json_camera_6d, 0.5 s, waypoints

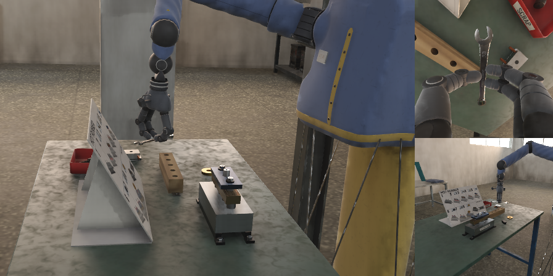R -181 5 1721, -12 94 33, -73 -30 61, 6, tips 0 -16 159, 15 12 160, -15 12 160. Base. Camera 604, 5 -96 -29
{"arm": {"position": [-0.181, 0.005, 1.721], "rotation": [-0.668, 0.170, -0.724, -0.735, -0.304, 0.606], "gripper": 0.006, "thumb": [0.000, -0.016, 0.159], "index": [0.015, 0.012, 0.160], "middle": [-0.015, 0.012, 0.160]}, "base": [0.000, 0.000, 0.000]}

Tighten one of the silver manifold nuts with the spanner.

{"arm": {"position": [-0.050, 0.011, 1.567], "rotation": [-0.336, 0.247, -0.909, -0.935, -0.204, 0.290], "gripper": 0.000, "thumb": [0.000, -0.012, 0.157], "index": [0.015, 0.009, 0.158], "middle": [-0.015, 0.010, 0.159]}, "base": [0.000, 0.000, 0.000]}
